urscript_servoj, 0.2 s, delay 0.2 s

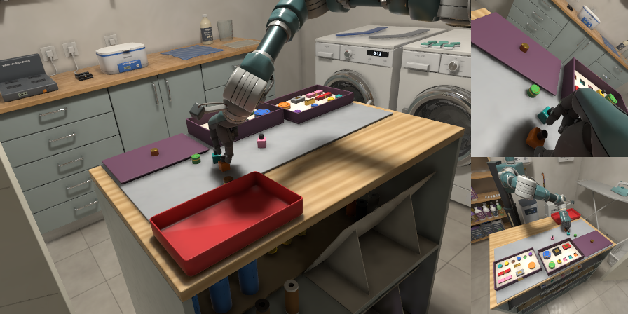R joints 98 51 -125 104 -128 85 -51, 540 -313 53, 3 -7 -100, 42 -90 8, 20, tips 15 22 124, 15 71 125, 6 44 74, -10 40 66, -21 39 59. Torso joints 725. Base. Camera 514 498 449, 0 -89 -45, -99 6 -10
servoj([1.7135, 0.8846, -2.1797, 1.8201, -2.2386, 1.4768, -0.8979])
rq_move(201)
set_thumb([0.015, 0.022, 0.124])
set_index([0.015, 0.071, 0.125])
set_middle([0.006, 0.044, 0.074])
set_ring([-0.010, 0.040, 0.066])
set_little([-0.021, 0.039, 0.059])
set_torso([0.725])
set_base([0.000, 0.000, 0.0000])

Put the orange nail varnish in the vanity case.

servoj([1.6770, 0.8688, -2.1843, 1.7965, -2.2555, 1.4589, -0.8733])
rq_move(203)
set_thumb([0.015, 0.022, 0.125])
set_index([0.015, 0.071, 0.126])
set_middle([0.006, 0.043, 0.075])
set_ring([-0.010, 0.041, 0.066])
set_little([-0.021, 0.039, 0.060])
set_base([0.000, 0.000, 0.0001])
